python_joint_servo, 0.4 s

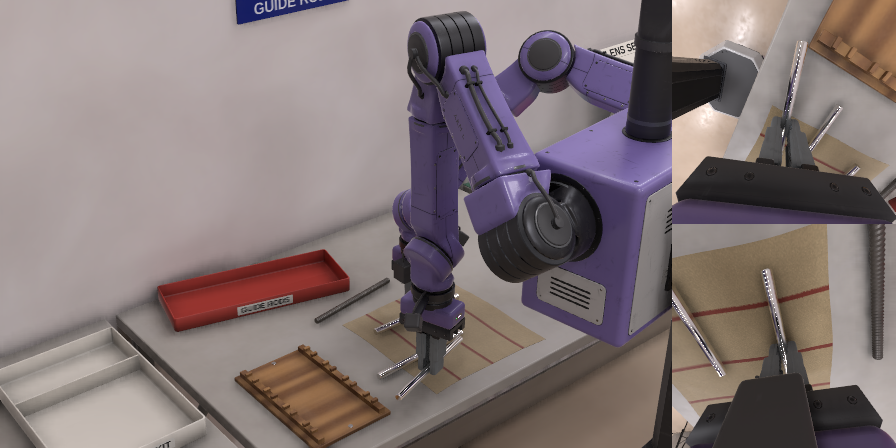R joints 109 -8 38 87 -44 -48 1, 449 22 815, 0 0 -100, 99 -14 0, 12. L joints 139 -13 15 139 17 2 -77, 293 165 846, 0 0 -100, 98 18 0, 12. Torso joints 780. Base. Camera -582 1209 1815, 64 -61 -46, -70 -72 -2
right.servo_j([1.896, -0.138, 0.669, 1.513, -0.772, -0.843, 0.014])
right.gripper.move(0.012)
left.servo_j([2.432, -0.227, 0.265, 2.428, 0.289, 0.029, -1.348])
left.gripper.move(0.012)
torso.move(0.780)
base.move(0.000, 0.000, 0.000)

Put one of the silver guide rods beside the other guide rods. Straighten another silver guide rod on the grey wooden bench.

right.servo_j([1.899, -0.136, 0.669, 1.519, -0.773, -0.841, 0.015])
right.gripper.move(0.019)
left.servo_j([2.434, -0.227, 0.266, 2.430, 0.289, 0.028, -1.347])
left.gripper.move(0.007)
